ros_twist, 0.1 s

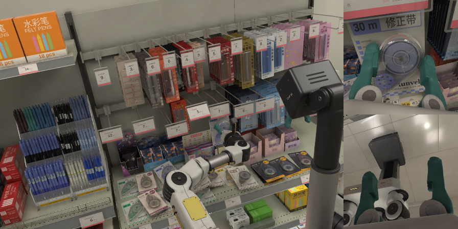R 418 -293 355, 0 0 -100, 0 -100 0, 72. L 626 -79 281, 100 -8 0, -7 -93 -37, 58. Camera -460 372 963, 88 -18 -45, -27 -95 -13

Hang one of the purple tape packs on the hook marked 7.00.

right_twist: {linear: {x: 0.000, y: 0.000, z: 0.000}, angular: {x: 0.00, y: 0.00, z: 0.00}}
right_gripper: {position: 0.072}
left_twist: {linear: {x: 0.000, y: 0.003, z: 0.014}, angular: {x: 0.00, y: 0.00, z: 0.00}}
left_gripper: {position: 0.040}
